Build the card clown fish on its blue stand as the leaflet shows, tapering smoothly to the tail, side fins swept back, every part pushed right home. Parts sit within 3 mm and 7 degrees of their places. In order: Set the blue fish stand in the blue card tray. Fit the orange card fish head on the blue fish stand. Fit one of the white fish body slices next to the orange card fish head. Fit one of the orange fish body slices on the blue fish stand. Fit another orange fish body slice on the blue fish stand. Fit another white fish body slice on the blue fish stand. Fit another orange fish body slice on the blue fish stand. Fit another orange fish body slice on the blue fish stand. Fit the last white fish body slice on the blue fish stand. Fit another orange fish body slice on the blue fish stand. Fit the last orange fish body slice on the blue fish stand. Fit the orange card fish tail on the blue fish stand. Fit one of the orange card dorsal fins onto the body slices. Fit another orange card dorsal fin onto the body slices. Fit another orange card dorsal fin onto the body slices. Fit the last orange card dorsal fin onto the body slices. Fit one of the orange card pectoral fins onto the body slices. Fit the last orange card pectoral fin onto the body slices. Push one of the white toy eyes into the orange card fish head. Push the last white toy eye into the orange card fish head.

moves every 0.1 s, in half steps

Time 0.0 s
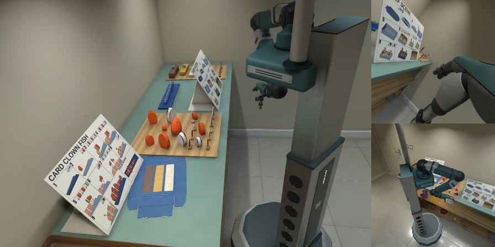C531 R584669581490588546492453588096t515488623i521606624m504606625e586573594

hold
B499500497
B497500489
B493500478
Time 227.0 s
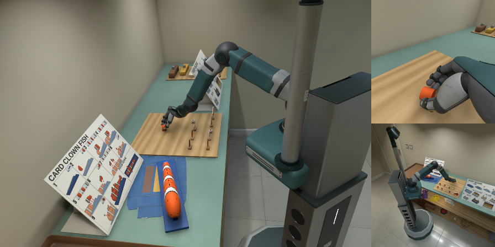C531 R454694569442581486477500597026t515524625i524566625m506565625e535583515

Rt500505500i500495500m500495500
Rt499500500i500495500m500499500
Rt500499500i500495500
Ri500495500
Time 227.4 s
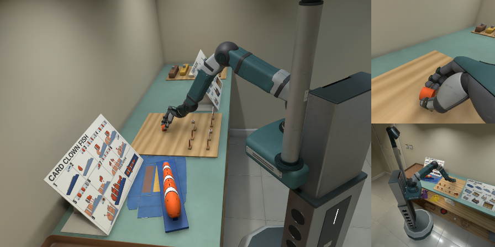C531 R454694569442581487477500597023t515524625i524560626m506564626e535583515

Rt500504499i500499499m500498499
R500500500501496494500t500507499m500497499
R497500501504492488500
R496502500506486483500t500505499i499499500
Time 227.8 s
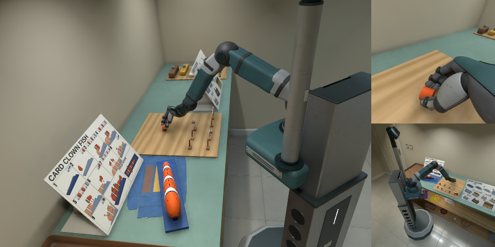C531 R454694569448584485473500596021t516526625i524561625m506564626e535583515

R496502500507480477500i499498500
R494502499508478475500
R494504499510476476500
R494504499510474476500
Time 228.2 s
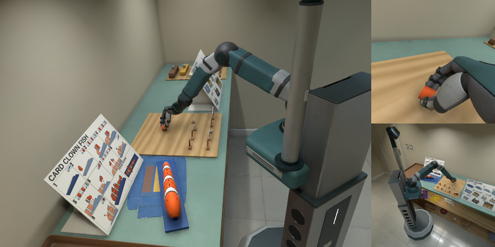C531 R453694569466593484457500590022t516526624i524562626m506563626e535583514

R494506499512472477500
R496506498513472480500
R498506499513472480500
R498504499514472482500
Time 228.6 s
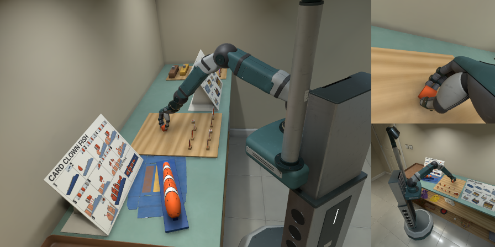C531 R453694568484598488439500579022t516525625i524562626m506563626e534585514

R496506498514472482500
R497506496515470483500
R499506497516470486500
R499508497516470486500
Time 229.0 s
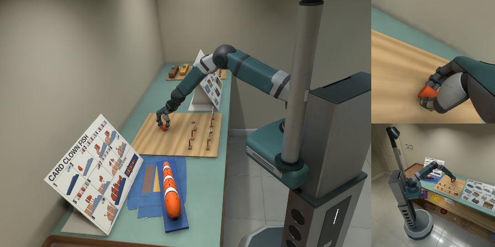C531 R453695568497600497423500564023t516525625i524562626m506563626e533586514

R497508496516470486500
R498508495517470488500
R500508496518472491500
R499506497516474490500
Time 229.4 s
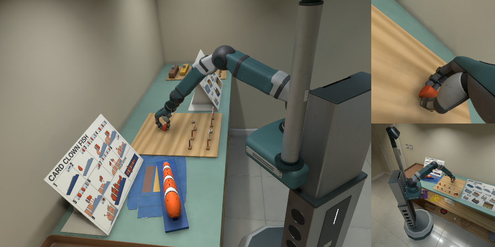C531 R453695568505599510411500546023t515524625i524562626m506563626e532586513

R499506497515476492500
R501506498512482495500
R500502500508488497500
R500502500505494498500
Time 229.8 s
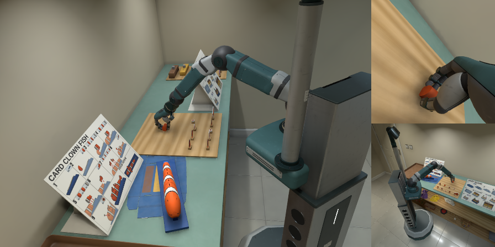C531 R452696568507598519406500535023t515524625i524562626m506563626e531586512

hold
hold
R499478497498502499500t500508499i500495499
R499454493494506499500t500512498i499493498m500495498
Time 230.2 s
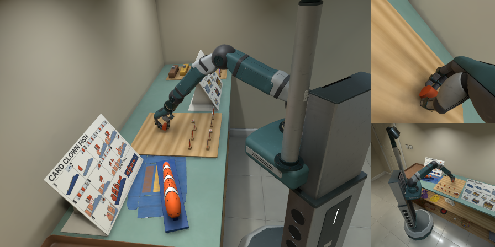C531 R452693567508598518406501535023t515524625i524562626m506563626e532585512

R501442476479520501500t500515497i499492498m500494498
R501442458467536499500t501512497i499494498m500495498
R503458450459544497500t501513497i499493498
R506476445458550494500t502514497m499494498
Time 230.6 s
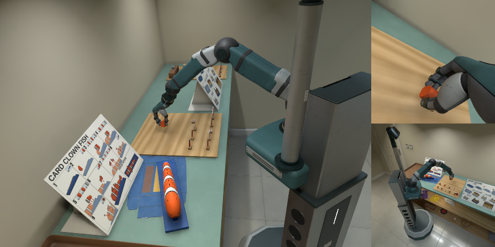C531 R453683557510599491419513558022t514525625i524561626m507564626e534577508

R509486442461552493500t502513497
R510486440464552491500t502514497
R510488440466552487500t502513497
R510488440467554485500t502514497
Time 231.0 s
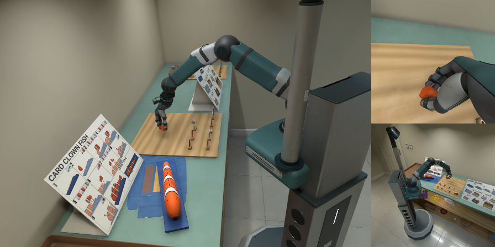C531 R455680543507592461448536578022t514525625i524561626m506563626e534574505

R510490440470556485500t502515496i498492497m500493497
R511490438473556482500t502516496
R511490438477556479500
R509490437480556477500
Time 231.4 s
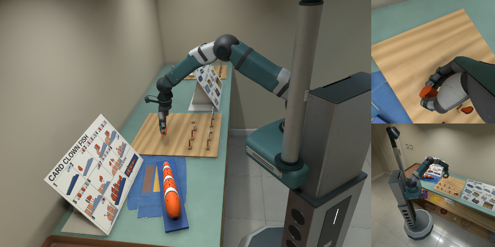C531 R457677529497582443490556582022t515525625i524561625m507563625e532573500

R508490437483556476500
R507488434487556473500
R508486435490556470500
R509486433496556469500
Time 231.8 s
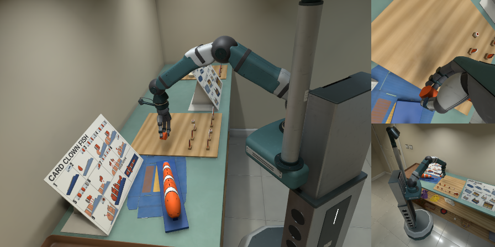C531 R458675514488579440536560572022t515525625i524561625m507563625e530572495

R508486430499554466500
R509486429505552464500
R510486427509552464500
R511486425515550463500
